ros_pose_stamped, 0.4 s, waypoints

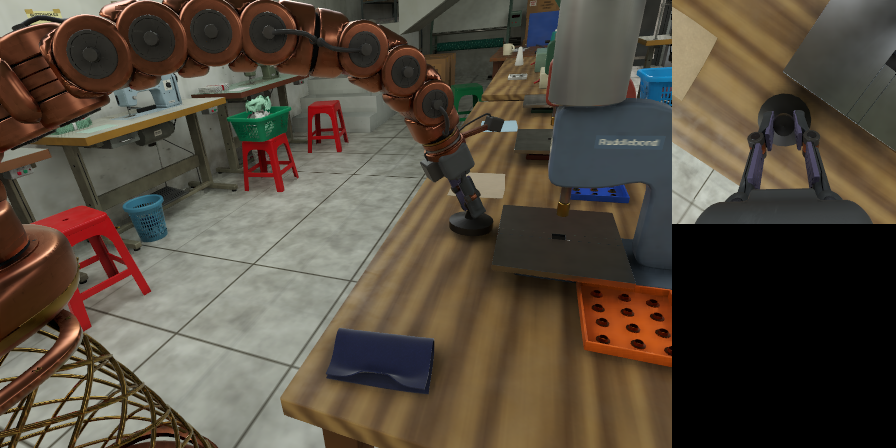R 540 -657 52, 26 -34 -90, -80 -60 0, 24. Camera -178 -740 373, 80 41 -44, 41 -91 -10
pose: {position: {x: 0.5399, y: -0.6566, z: 0.0523}, orientation: {x: 0.872, y: -0.437, z: 0.195, w: 0.097}}
gripper: {position: 0.0243}

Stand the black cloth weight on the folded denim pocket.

pose: {position: {x: 0.4828, y: -0.6241, z: 0.0918}, orientation: {x: 0.854, y: -0.472, z: 0.191, w: 0.103}}
gripper: {position: 0.0005}
